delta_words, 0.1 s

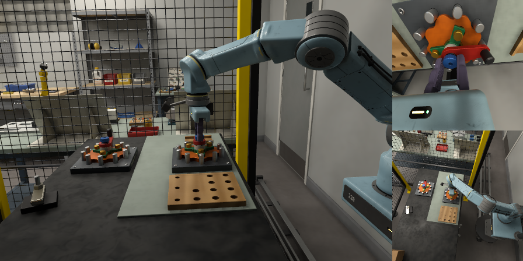R 1 237 811, 0 100 0, -15 0 99, 26. Base. Camera 318, -1 27 96, 100 3 0

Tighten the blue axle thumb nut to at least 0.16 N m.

R right 2 up 2 away 1 cw 10 close 26 B500500500
